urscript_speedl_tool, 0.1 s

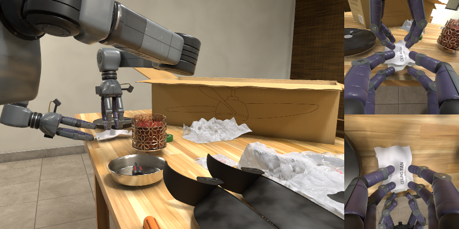R -233 244 1092, 8 98 -18, 39 -20 -90, 29, tips 22 -24 176, 22 24 176, -22 24 176, -22 -24 176. L -313 262 1055, 92 28 29, 33 -11 -94, 30, tips 22 25 176, 22 -24 176, -22 -26 176, -22 24 176. Camera 296, 0 18 98, 100 0 0

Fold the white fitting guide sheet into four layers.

speedl(in_tool([0.000, 0.000, 0.000, 0.00, 0.00, 0.00]), a=5) # right
rq_move(206) # right
set_thumb([0.000, 0.000, 0.000]) # right
set_index([0.000, -0.011, -0.001]) # right
set_middle([0.000, 0.000, 0.000]) # right
set_ring([0.000, 0.013, 0.000]) # right
speedl(in_tool([0.000, 0.000, 0.000, 0.00, 0.00, 0.00]), a=5) # left
rq_move(205) # left
set_thumb([0.000, 0.000, 0.000]) # left
set_index([0.000, 0.000, 0.000]) # left
set_middle([0.000, 0.010, -0.008]) # left
set_ring([0.000, 0.000, 0.000]) # left
